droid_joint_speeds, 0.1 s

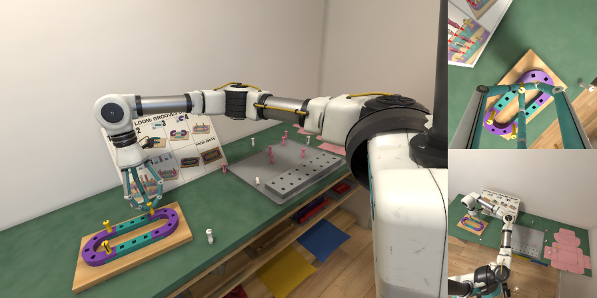R joints 104 19 -84 70 -86 99 73, 629 3 875, -7 2 -100, -93 36 7, 7, tips 0 -11 199, 9 4 199, -9 3 199. Torso joints 206. Base. Camera 159 288 1271, 48 -76 -44, -87 -49 -11

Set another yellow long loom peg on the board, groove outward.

[-0.01, 0.00, 0.00, 0.01, -0.01, -0.01, 0.00, 1.00, 0.000, 0.000, 0.000, 0.000, 0.000, 0.000, 0.000, 0.000, 0.000, 0.000, 0.000, 0.000, 0.00]
